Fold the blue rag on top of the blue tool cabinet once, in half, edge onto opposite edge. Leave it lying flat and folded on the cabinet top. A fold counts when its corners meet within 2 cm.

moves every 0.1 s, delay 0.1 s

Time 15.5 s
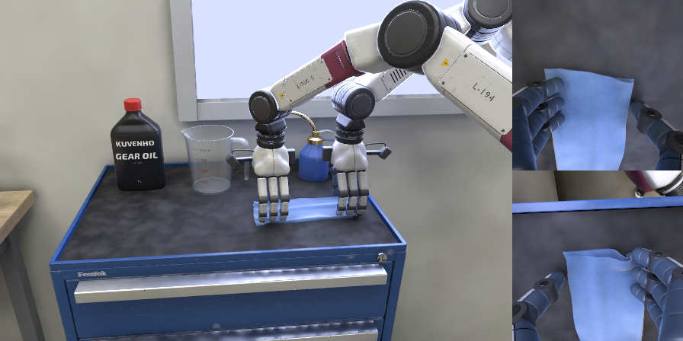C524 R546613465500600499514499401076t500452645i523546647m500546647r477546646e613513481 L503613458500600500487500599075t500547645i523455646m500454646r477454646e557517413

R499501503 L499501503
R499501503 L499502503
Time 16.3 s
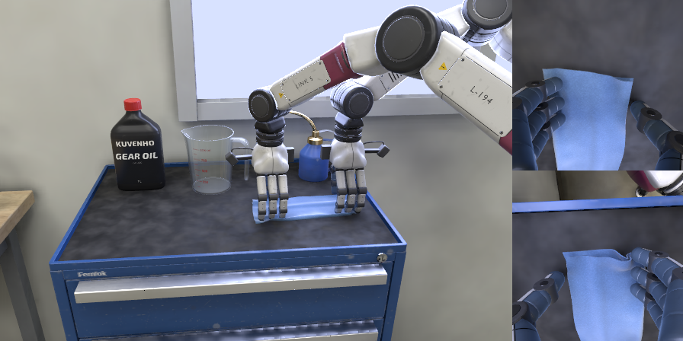C524 R546613468500600499513499401076t500452645i523546647m500546647r477546646e613514482 L503613461500600500487500599075t500548645i523453647m500455646r477455647e557519414

Lr500501500
Rm500499500
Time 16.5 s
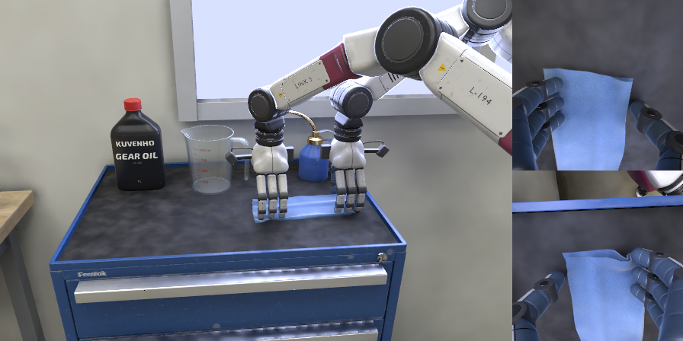C524 R546613468500600499513499401076t500452645i523546646m500546647r477546646e613514482 L503613461500600500487500599076t500548645i523454647m500454646r477453647e557520414

R500501500
Rt500499500i500501501m500500501r500501501 Lt500502500i500500499m500499500r500499500
R500497500t500496500i500504501m500504501r500505501 L500498500t500504500i500497500m500496500r500496500
R500492499m500504500r500506500 L500492499i500496500r500495499
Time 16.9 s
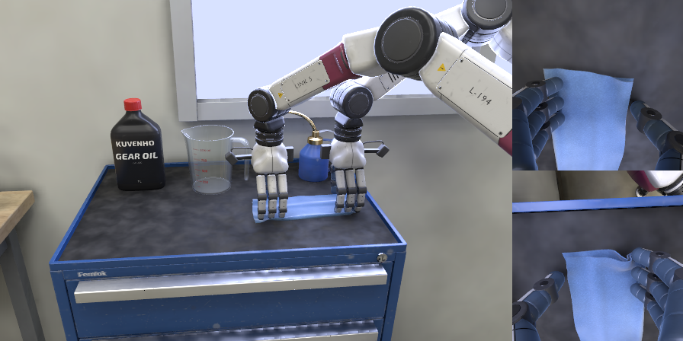C524 R546613468499600499513499401076t500452645i523546646m500546647r477546647e613514482 L503613461500600500487500599076t500548645i523454647m500454646r477454647e557520414

R500480497i500503500r500504500 L500480498
R501467495r500501500 L501467496r500499500
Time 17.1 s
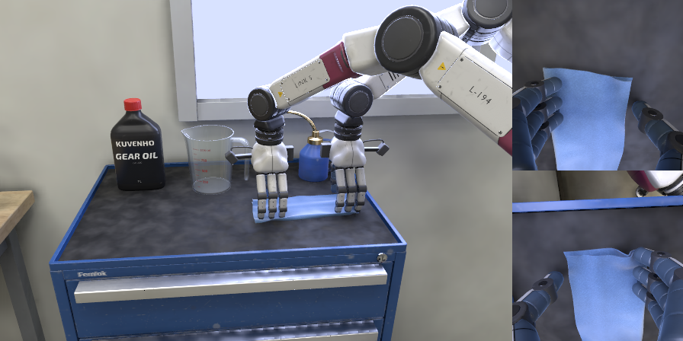C524 R546612468499600499514500401081t500450645i523549647m500549647r477549647e614513482 L503612461500600500487500599081t500550645i523452647m500451647r477451647e557519414

R501459495r500499500 L501459495
R501458495 L501458494
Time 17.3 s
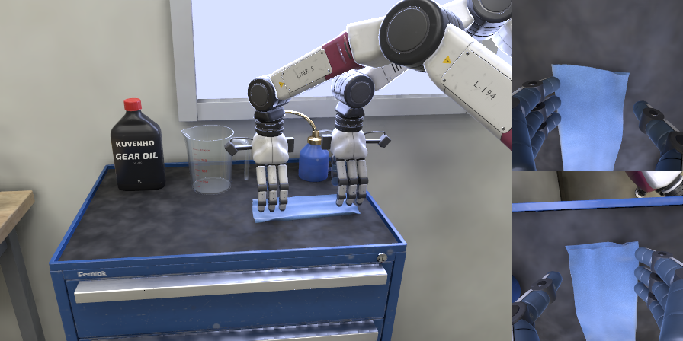C524 R546605467499600500514500401083t500449645i523550647m500550647r477551647e616509481 L503605461500600500487500599083t500551645i523450647m500450646r477449646e558515413

R500461495 L501462495
R500466496 L501466495
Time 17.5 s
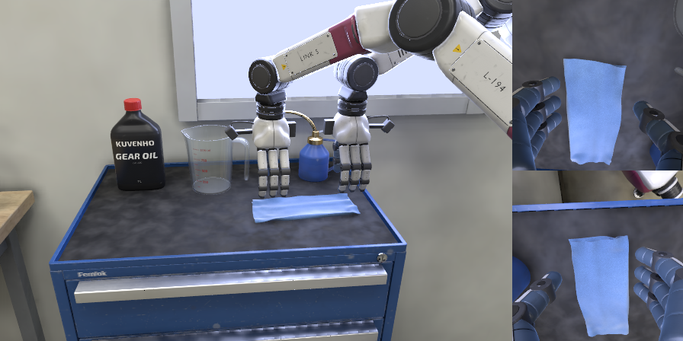C524 R546596466499600500514500401084t500449645i523550647m500550647r477550647e618505480 L503596459500600501487499599083t500551645i523450647m500450646r477450647e560510410

R500474497 L500474496
R500483498 L500483498
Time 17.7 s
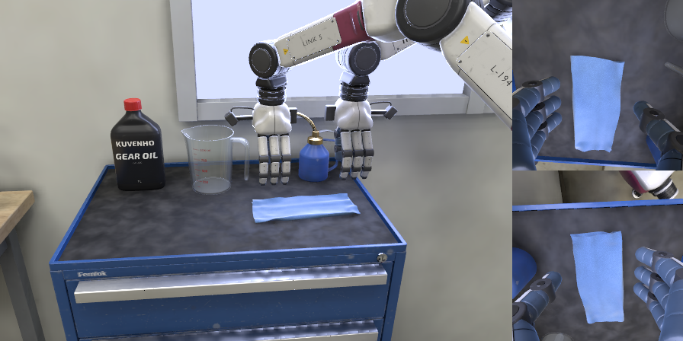C524 R546588465499600500514500401084t500449645i523550647m500550647r477550647e620502479 L503588458500600500487499599083t500551645i523450647m500450646r477450647e562507409

R500492498 L500491500
hold
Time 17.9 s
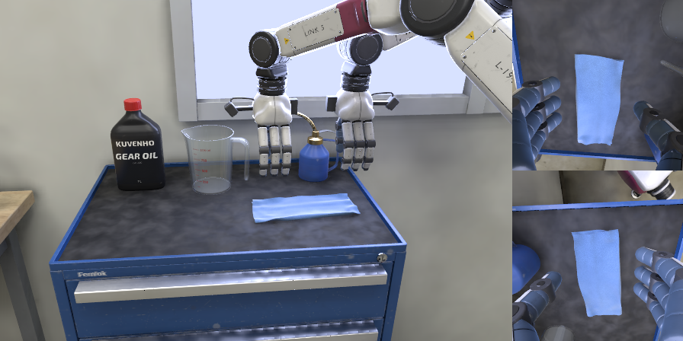C524 R546584465499600500514500401084t500449645i523550647m500550647r477550647e621501478 L503584458500600500487500599083t500551645i523450647m500450646r477450647e562505408

R500499500
hold
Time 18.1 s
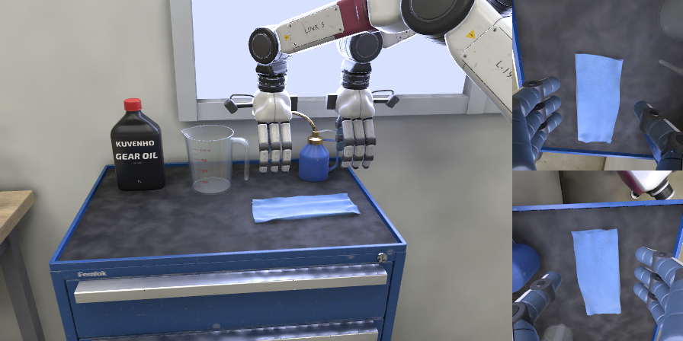C524 R546583464499600500514500401084t500449645i523550647m500550647r477550647e621501478 L503583458500600500487500599083t500551645i523450647m500450646r477450647e562505408

hold
hold
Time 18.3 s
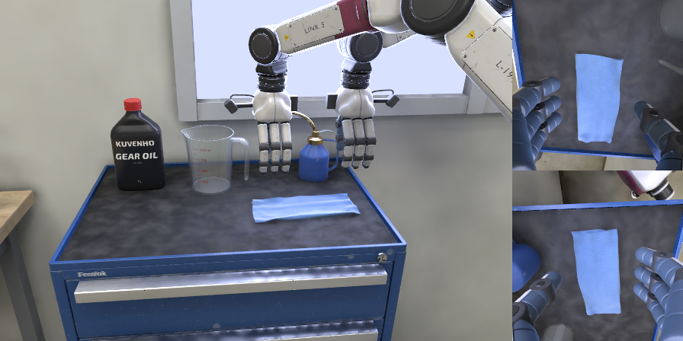C524 R546583465499600500514500401084t500449645i523550647m500550647r477550647e621501478 L503583458500600500487500599083t500551645i523450647m500450646r477450647e562505408

hold
hold
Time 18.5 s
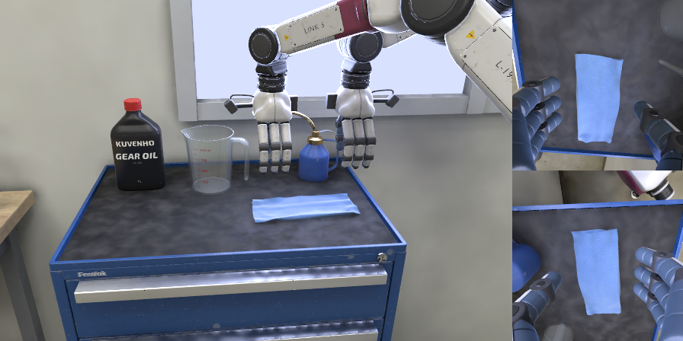C524 R546583465499600500514500401084t500449645i523550647m500550647r477550647e621501478 L503583458500600500487500599083t500551645i523450647m500450646r477450647e562505408

hold
hold
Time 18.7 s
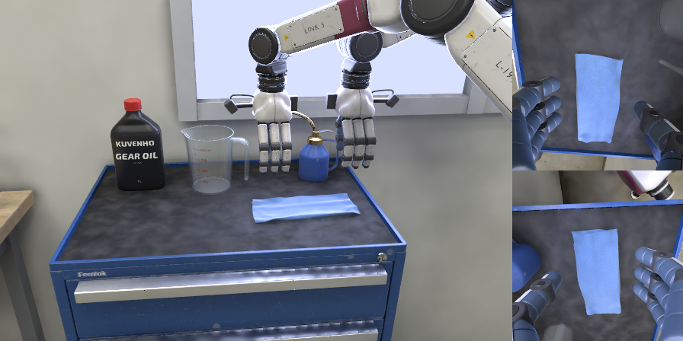C524 R546583465499600500514500401084t500449645i523550647m500550647r477550647e621501478 L503583458500600500487500599083t500551645i523450647m500450646r477450647e562505408

hold
hold
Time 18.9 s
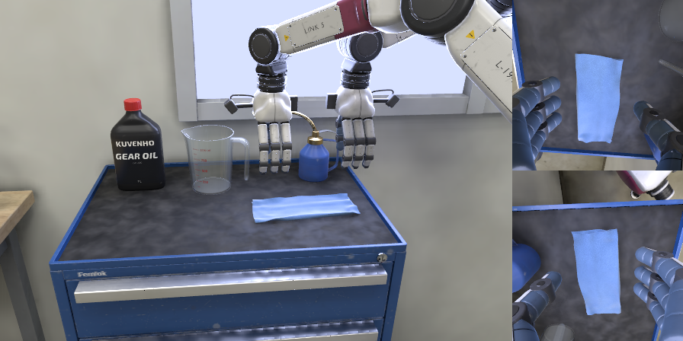C524 R546583465499600500514500401084t500449645i523550647m500550647r477550647e621501478 L503583458500600500487500599083t500551645i523450647m500450646r477450647e562505408

done
